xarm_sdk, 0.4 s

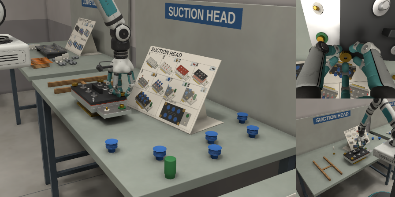R 539 -52 99, 0 0 -100, 81 59 0, 38, tips 0 -27 146, 26 -9 147, 16 22 147, -16 21 147, -26 -8 147. Base. Camera -116 -1279 526, 51 80 -31, 84 -54 0
arm.set_servo_cartesian([539.3, -52.1, 99.0, 179.8, -0.2, 125.9])
arm.set_gripper_position(204)
arm.move_thumb(0.0, -26.9, 146.5)
arm.move_index(26.0, -8.7, 147.2)
arm.move_middle(15.9, 21.9, 146.9)
arm.move_ring(-16.4, 21.3, 147.1)
arm.move_little(-25.6, -8.5, 147.0)
base.move(0.0, 0.0, 0.0)

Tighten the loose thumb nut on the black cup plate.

arm.set_servo_cartesian([539.0, -52.1, 98.8, 180.0, 0.2, 173.4])
arm.set_gripper_position(206)
arm.move_thumb(0.0, -27.5, 146.5)
arm.move_index(26.1, -8.7, 147.1)
arm.move_middle(16.0, 21.9, 146.9)
arm.move_ring(-16.7, 21.5, 147.2)
arm.move_little(-26.2, -9.2, 146.9)
base.move(0.0, 0.1, 0.0)
